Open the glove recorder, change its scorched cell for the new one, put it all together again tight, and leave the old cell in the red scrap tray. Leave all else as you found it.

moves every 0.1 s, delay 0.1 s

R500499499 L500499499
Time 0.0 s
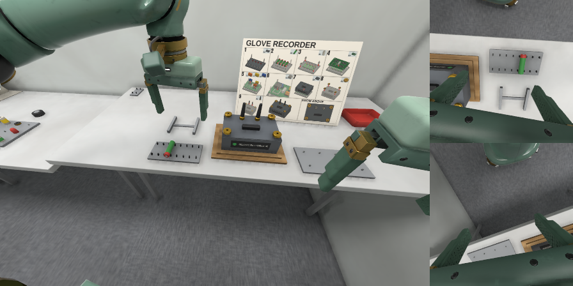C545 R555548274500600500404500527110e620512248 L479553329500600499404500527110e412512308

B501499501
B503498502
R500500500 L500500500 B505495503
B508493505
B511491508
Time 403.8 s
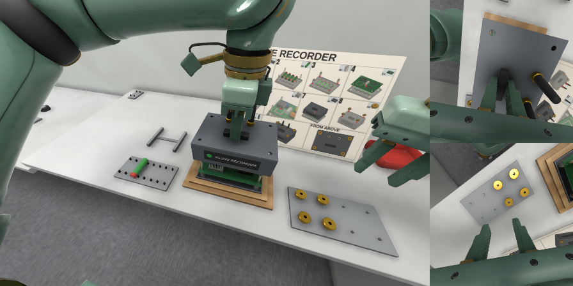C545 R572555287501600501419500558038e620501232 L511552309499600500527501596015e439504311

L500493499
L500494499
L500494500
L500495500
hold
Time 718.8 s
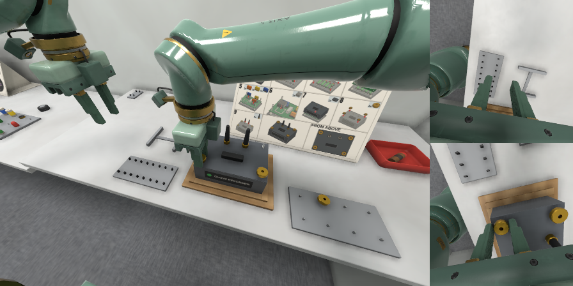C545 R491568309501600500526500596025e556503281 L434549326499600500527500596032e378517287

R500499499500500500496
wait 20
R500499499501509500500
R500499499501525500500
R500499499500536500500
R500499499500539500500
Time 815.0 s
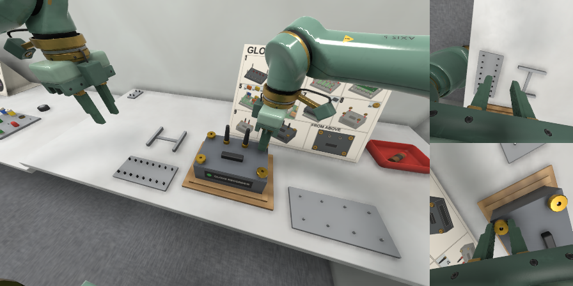C545 R532568321501600501447501415023e589513277 L434549326499600500527500596032e378517287

hold
R500499499
hold
R500499499500500500514
hold
hold
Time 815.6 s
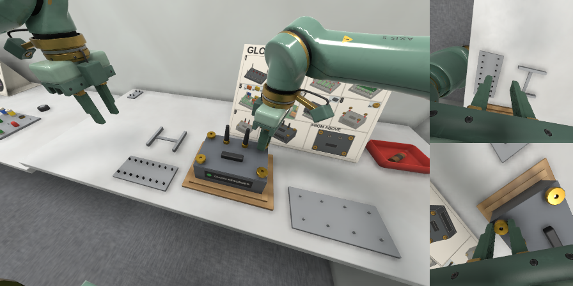C545 R532568321501600501441501419037e589513277 L434549326499600500527500596032e378517287

hold
R500500500
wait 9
R500499499500493500500
R500499499500481500500
R500499499500473500500
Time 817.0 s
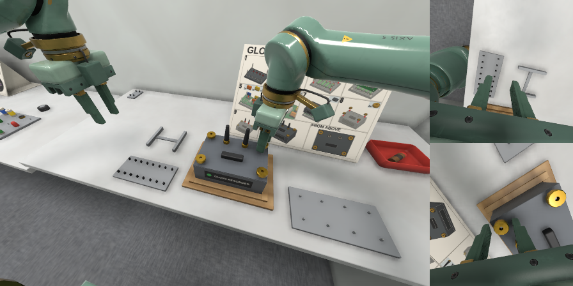C545 R532568321501600501453501412037e589513277 L434549326499600500527500596032e378517287

R500499500500470500500
R500499500500470500500
R500500500501470500500
R500500499501470500500
R500499499500470500500
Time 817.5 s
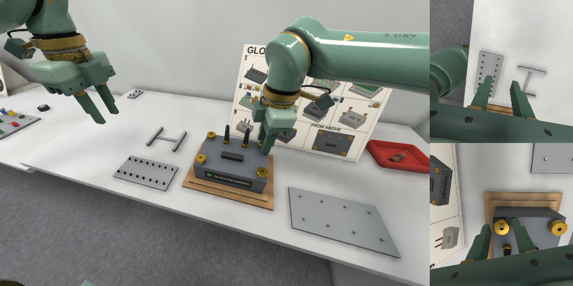C545 R532568321500600502503502400037e589512277 L434549326499600500527500596032e378517287

R500499500500470500500
R500499500500470500500
R500499499500470500500
R500499499500470500500
R500500499500470500500
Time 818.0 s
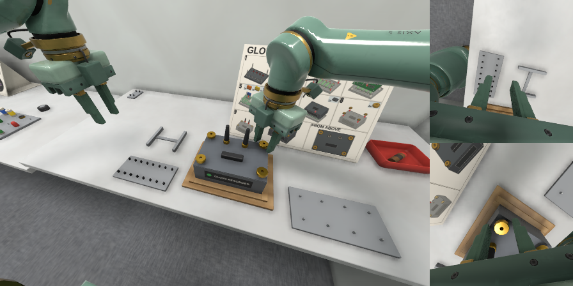C545 R532568321499600501558501418037e589510276 L434549326499600500527500596032e378517287

R500500499501470500500
R500499499501470500500
R500499499500470500500
R499499500500470500500
R499500500500470500500
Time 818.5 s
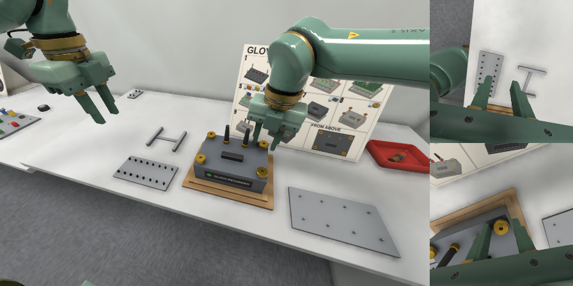C545 R532568321499600501595502469037e589509276 L434549326499600500527500596032e378517287

R500500500500470500500
R500499500500470500500
R500499499501471500500
R500499499501471500500
R500499499500470500500
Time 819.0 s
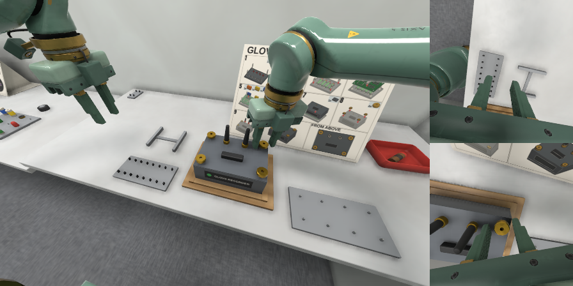C545 R532568321498600501598502520037e589508275 L434549326499600500527500596032e378517287

R500499499500470500500
R500500500500470500500
R500500500500470500500
R500499499500470500500
R500499499500477500500
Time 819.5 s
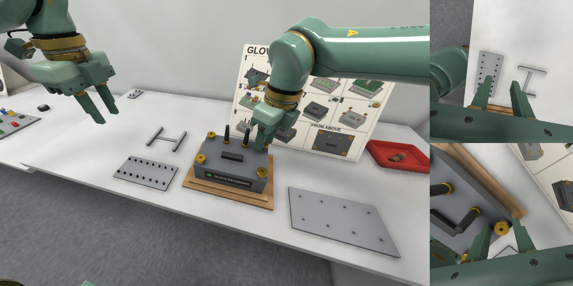C545 R532568321498600500571502571037e589508275 L434549326499600500527500596032e378517287

R500499499500489500500
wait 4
R500500500
hold
hold
hold
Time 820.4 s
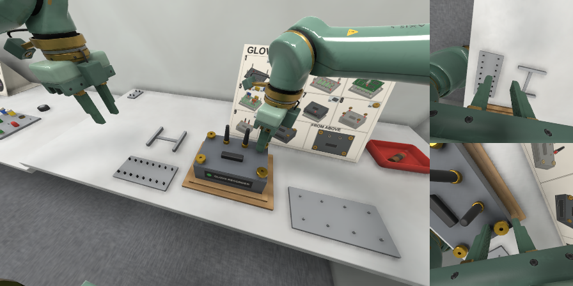C545 R532568322498600499559502581037e588507275 L434549326499600500527500596032e378517287

R500499499500500500496
hold
R500499499501500500496
R500500499501500500496
R500500499500500500496
R500499500500500500496
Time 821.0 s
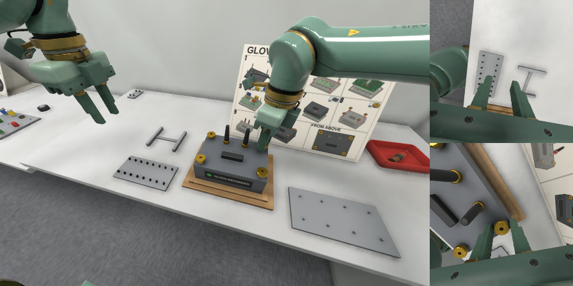C545 R532568321498600500559501581029e589507275 L434549326499600500527500596032e378517287

R500499500500500500496
R500499499500500500496
R500499499500500500496
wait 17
R500499499500509500500
R500499499500525500500
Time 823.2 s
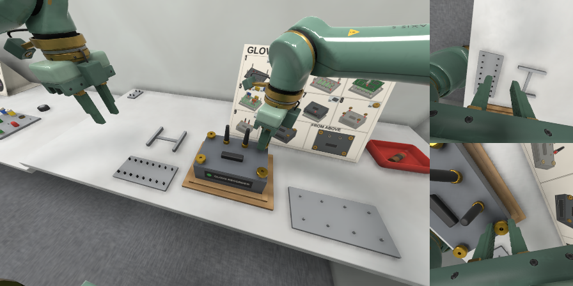C545 R532568321498600500559501581023e589507275 L434549326499600500527500596032e378517287

R500499500500536500500
R500499500500538500500
R500499499500538500500
R500499499500539500500
R500499499500539500500
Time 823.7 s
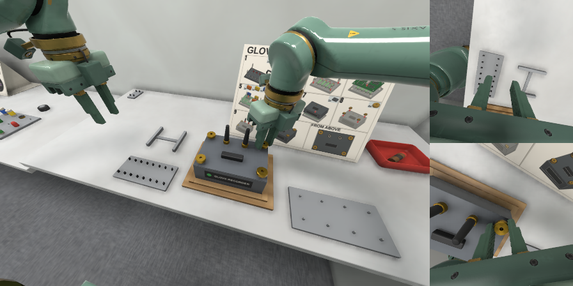C545 R532568321498600501595501531023e589508275 L434549326499600500527500596032e378517287

R500499499500539500500
R500499499500539500500
R500499499500538500500
R500499499500538501500
R500499499500539501500
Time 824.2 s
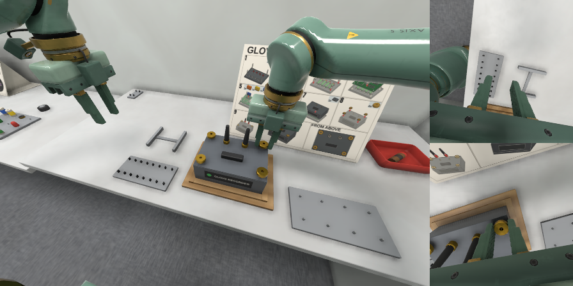C545 R532568321500600502591501458023e589509276 L434549326499600500527500596032e378517287

R500499499500539500500
R500499499500539500500
R500499499500539501500
R500499499500539501500
R499499499500539500500
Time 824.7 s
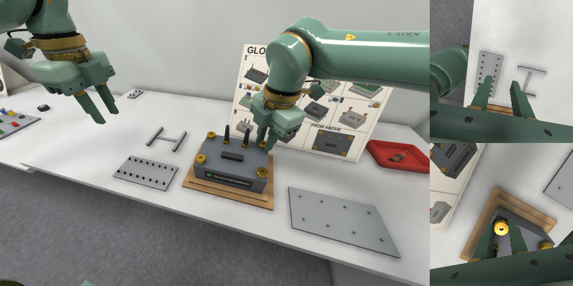C545 R532568321500600502531502405023e589511276 L434549326499600500527500596032e378517287

R499499499500539500500
R500499499500539501500
R500500500500539501500
R500499499500488499500
hold
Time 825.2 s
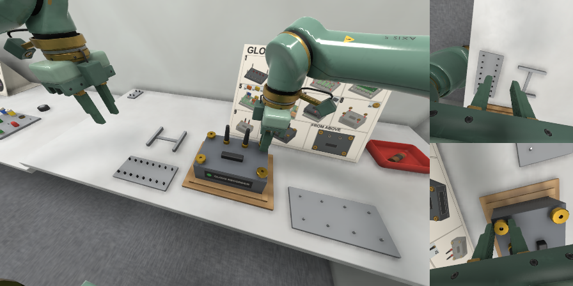C545 R532568321501600501469501405025e589513277 L434549326499600500527500596032e378517287

hold
hold
hold
R500499499500500500514
R500499499500500500513
hold
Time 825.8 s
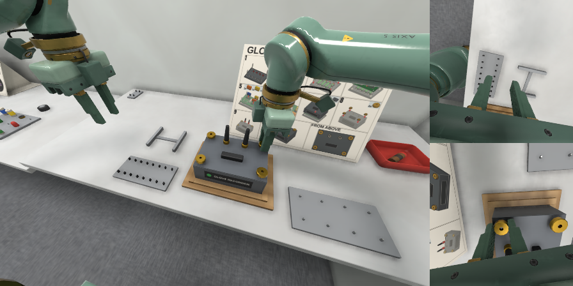C545 R532568321502600501490501400035e589512277 L434549326499600500527500596032e378517287

hold
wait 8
R500500500500500501500
hold
R500499499500500501500
R499499499500500501500
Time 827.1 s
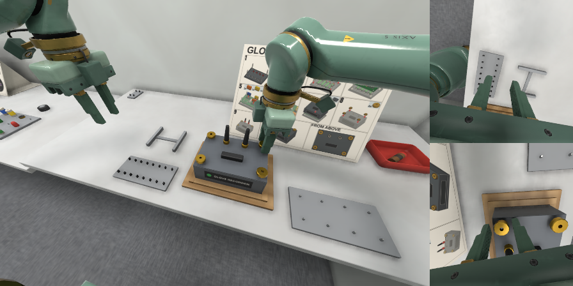C545 R532568321501600501490501400036e589512277 L434549326499600500527500596032e378517287

hold
hold
hold
R500499499500493501500
R500499499500481500500
R500499500500472500500
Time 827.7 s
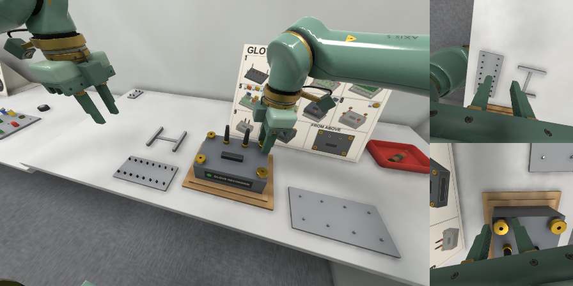C545 R532568321499600501504501400036e589512277 L434549326499600500527500596032e378517287

R500499500500470500500
R500500499500470500500
R500500499500470500500
R500499499500470500500
R500499500500470500500
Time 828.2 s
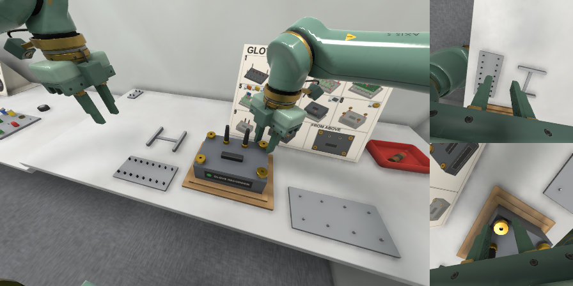C545 R532568321499600500553501415036e589511276 L434549326499600500527500596032e378517287

R500499500500470500500
R500499499500477500500
hold
R500500499500498500500
hold
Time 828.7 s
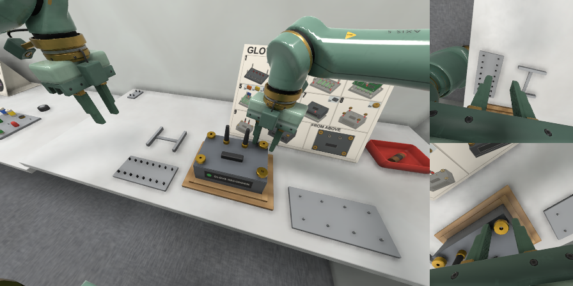C545 R532568321499600499581501442036e589510276 L434549326499600500527500596032e378517287

hold
R500499500
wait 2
R500499499501500500496
hold
R500499499500500500496
hold
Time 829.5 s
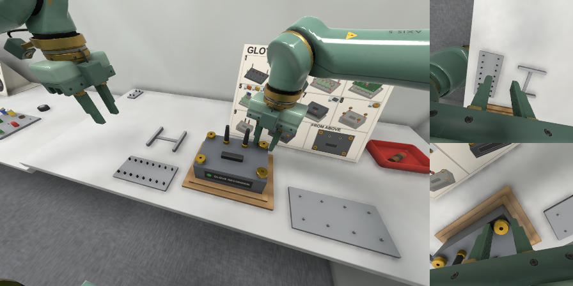C545 R532568321499600500581501442032e589510276 L434549326499600500527500596032e378517287

R500500500500500500496
hold
R500500500500500500496
hold
hold
hold
R500500499
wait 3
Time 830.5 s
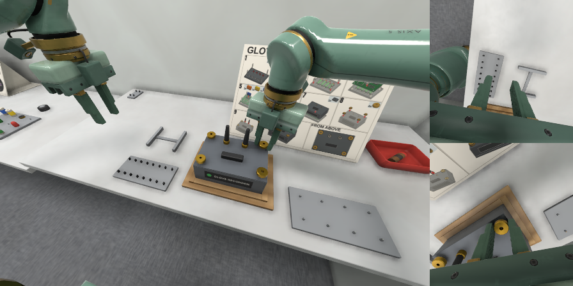C545 R532568321499600500581501442025e589510276 L434549326499600500527500596032e378517287

hold
R500499499
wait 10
R500499499500502500500
R500499499500507500500
R500499500500510500500
R500499500500510500500
R500499499500510500500
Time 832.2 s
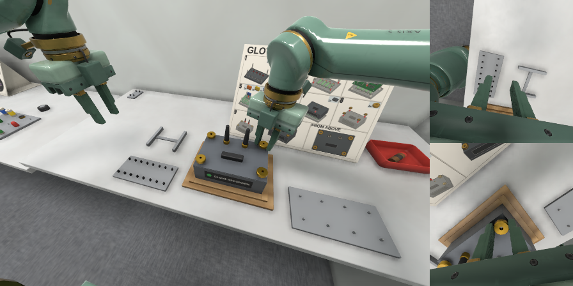C545 R532568321499600500573501432024e589510276 L434549326499600500527500596032e378517287

R500499499500511500506
R500499499500511500500
R500500499500510500500
R500500499500510500506
R500500500500511500500
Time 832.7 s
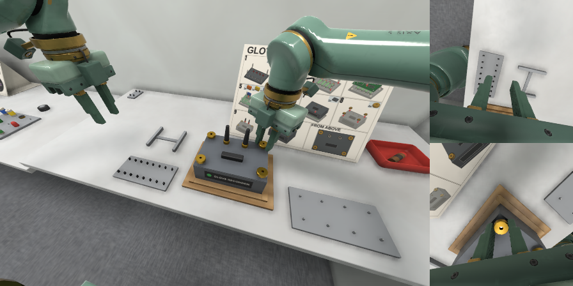C545 R532568321499600500559501419024e589511276 L434549326500600500527500596032e378517287

R500499500500499500500
hold
hold
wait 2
R500499499500500500515
R500499499500500500513
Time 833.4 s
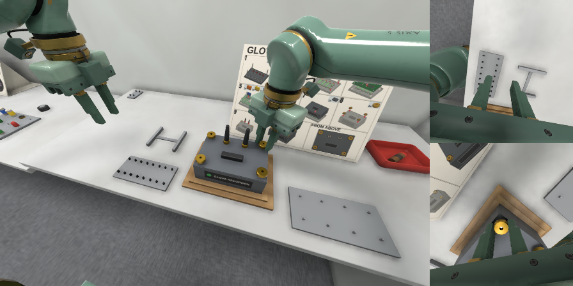C545 R532568321499600500559500419023e589511276 L434549326499600500527500596032e378517287

hold
hold
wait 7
R500493499
R500487498501499500500
R501486495501494499500
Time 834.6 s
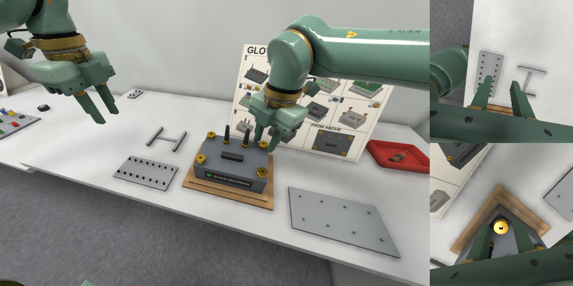C545 R532566321499600500559501419036e589509276 L434549326499600500527500596032e378517287

R503489491500489499500
R504493489500486500500
R503497487500484500500
R501499488500484500500
R499499489500484500500
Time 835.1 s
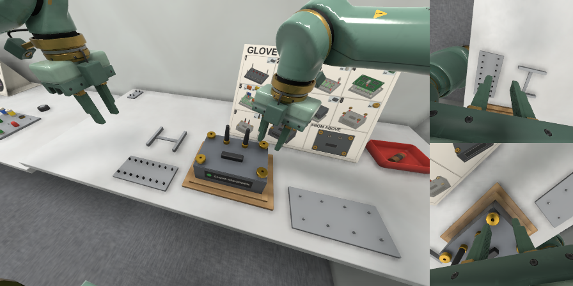C545 R533562316500600501577501436036e592506273 L434549326499600500527500596032e378517287

R497500489500483500500
R496500489500483500500
R495500490499484500500
R494501490499484500504
R494501489500483500500
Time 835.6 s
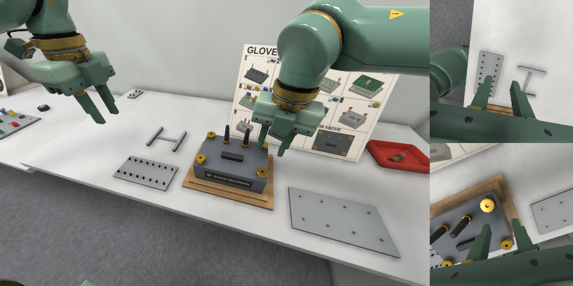C545 R531562310499600500593500463036e593506272 L434549326499600500527500596032e378517287

R495501488500483500500
R496500489500484500497
R495500490500484500500
R495500490500484500500
R495500489500484500500
